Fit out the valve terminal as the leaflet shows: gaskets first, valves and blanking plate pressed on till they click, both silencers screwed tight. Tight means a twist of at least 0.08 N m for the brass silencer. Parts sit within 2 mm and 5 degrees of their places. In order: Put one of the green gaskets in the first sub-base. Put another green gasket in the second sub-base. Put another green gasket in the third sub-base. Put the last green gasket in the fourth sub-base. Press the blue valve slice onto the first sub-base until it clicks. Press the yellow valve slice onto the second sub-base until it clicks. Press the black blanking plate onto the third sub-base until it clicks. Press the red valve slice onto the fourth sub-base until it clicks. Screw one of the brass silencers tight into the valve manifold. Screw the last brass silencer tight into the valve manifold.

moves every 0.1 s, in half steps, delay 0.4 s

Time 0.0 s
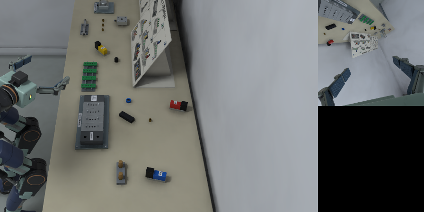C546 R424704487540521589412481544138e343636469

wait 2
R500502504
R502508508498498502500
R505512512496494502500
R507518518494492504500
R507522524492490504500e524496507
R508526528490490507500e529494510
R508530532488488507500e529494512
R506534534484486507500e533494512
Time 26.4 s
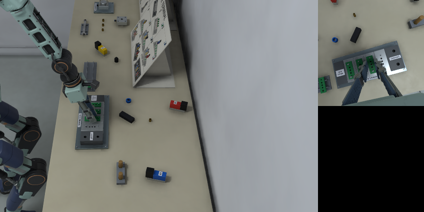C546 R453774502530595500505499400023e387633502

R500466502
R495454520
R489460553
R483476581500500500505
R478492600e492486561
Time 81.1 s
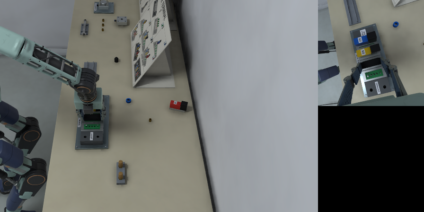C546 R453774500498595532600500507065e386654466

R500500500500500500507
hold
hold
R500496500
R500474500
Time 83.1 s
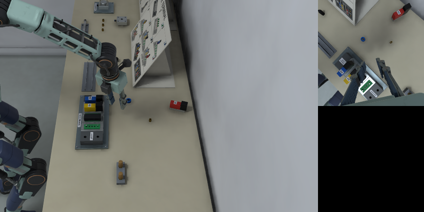C546 R479761508511597520588500452040e396647484

R555502519498536496500
R557504521498536494500e528516536
R557502521500536494500
R557502519500538494500
R557502519500538494500
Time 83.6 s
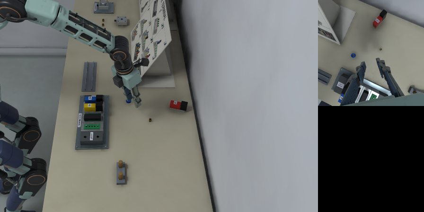C546 R496762514519598511564497423040e407651498

R555502521500536492500
R555502519502534492500
R555502519502534492500
R557502519503536492500
R557502521503536490500
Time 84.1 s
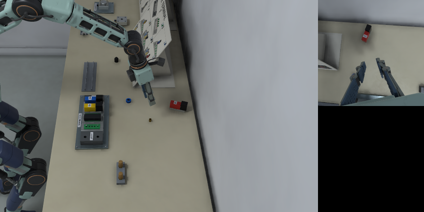C546 R510762518526597504537494407040e413655506

R557502519503536490500
R555502519503534490500
R553508519503532488500
R549518517503530488500
R535530512503522492500
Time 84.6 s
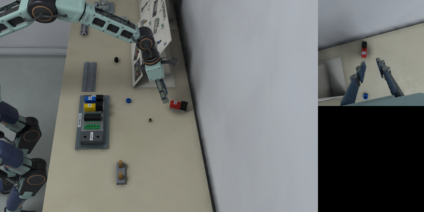C546 R527762524534594496500496400040e422665519

R516534505502510496500
R506524502500504498500
hold
hold
hold
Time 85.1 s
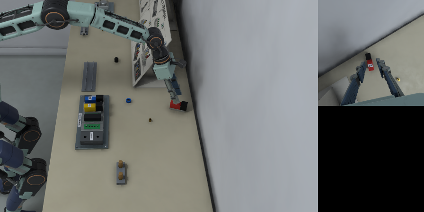C546 R537767528539592491478500402040e427675526

R500500500
hold
R500502500
R502512506500502498500
R507522510498504496500
R505530510
R502532504
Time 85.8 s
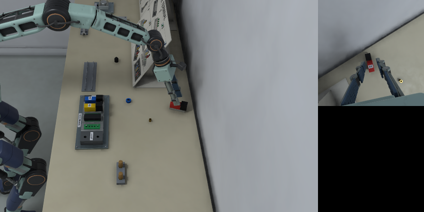C546 R538769528539591490477499403040e427678527

R500530498
R500526500
R500516500
R500506500
hold
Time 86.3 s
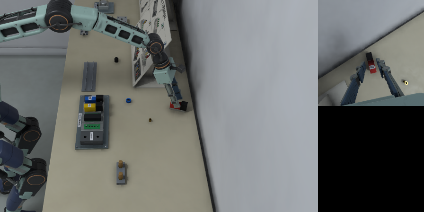C546 R539775529541591489476499403040e429681530

R500498500500500500460
hold
hold
hold
hold
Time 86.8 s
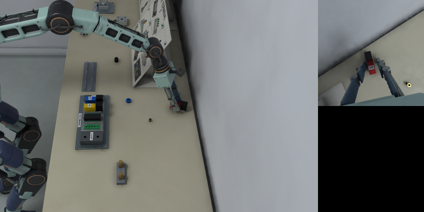C546 R539778529541591489476499403040e429683530

hold
hold
hold
R500478500
R496454498
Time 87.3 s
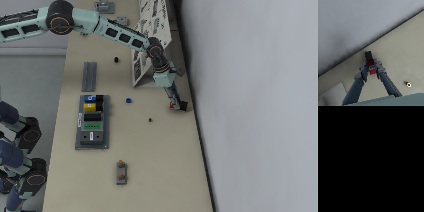C546 R539778529541591489476499403021e429683530

R475438490500498500500
R451444479500496502500
R426462467500492502500
R411480459500490502500
R403490456500490502500
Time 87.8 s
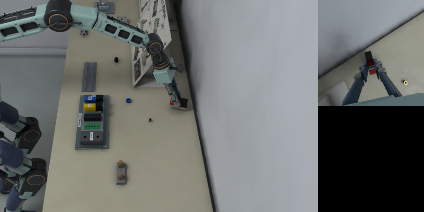C546 R537771528541591489476499403021e427676529

R403490456500490504500
R403490456500490504500
R403490456500490502500e443440451
R401490454500490502500e441446452
R403490456500490502500
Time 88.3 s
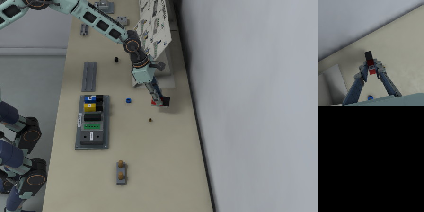C546 R513764518541591492485499401021e412651521

R405490456500490502500
R403490456500490502500
R405490456502490502500
R405490456502490502500
R405490454500490502500
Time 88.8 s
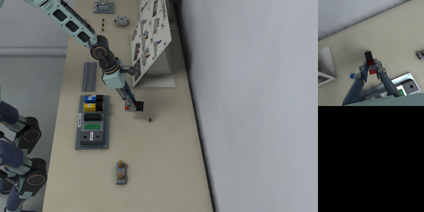C546 R489762508542591496493498400021e399639512

R407492456500490502500
R422506463500492502500
R444520473500494502500
R471532486500496502500
R488534495
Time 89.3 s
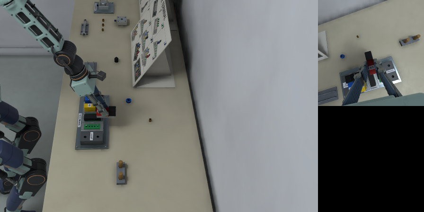C546 R463760496541591500503499400021e380630501

R496524498
R500510500
hold
hold
hold
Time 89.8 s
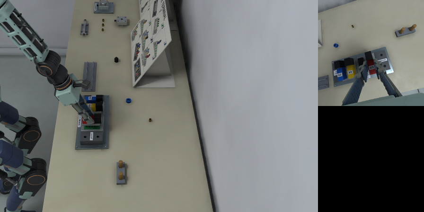C546 R452767491541591502507499400021e375630493

R502504500500500498500
R504510502502500496500
R502514502
R500514500
R500514500
R500512500
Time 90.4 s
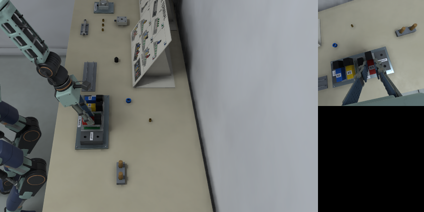C546 R452767491541591501507499400021e376630493

R500510500
R500508500500500500500
R500502498
R500496498
R500494498
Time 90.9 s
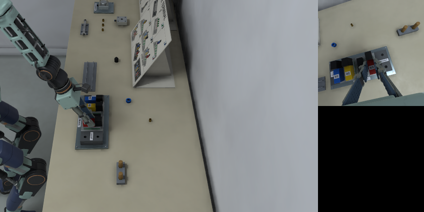C546 R452770491542591502507499400021e378632492

hold
hold
R500496498
R500498500502500500515
R500500500502500500506
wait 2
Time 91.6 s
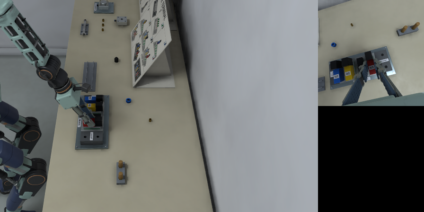C546 R452770492542591501507498400021e378631493

R500496500
R500476498
R502456498
R507440492500500502500
R515438483500500506500
